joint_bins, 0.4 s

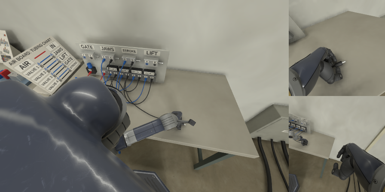R joints 85 85 -44 61 119 -109 -33, 381 -474 1271, 1 45 -90, 82 51 26, 10, tips 17 29 106, 18 64 108, 6 44 74, -10 40 66, -21 39 59. L joints -71 -13 54 103 -9 -58 64, 466 161 852, 20 -32 -93, -84 -54 0, 12, tips 17 -27 106, 18 -66 108, 6 -43 74, -10 -40 66, -21 -39 60. Torso joints 659. Base. Head 50 50. Camera 82 57 1516, 41 49 -77, 77 -64 0

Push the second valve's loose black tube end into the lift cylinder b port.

128 128 128 128 128 128 128 25 128 128 128 128 128 128 128 128 128 128 128 128 128 128 128 128 130 127 123 126 131 129 24 128 125 128 128 131 128 128 128 128 128 128 128 128 128 128 128 128 128 128 128 128
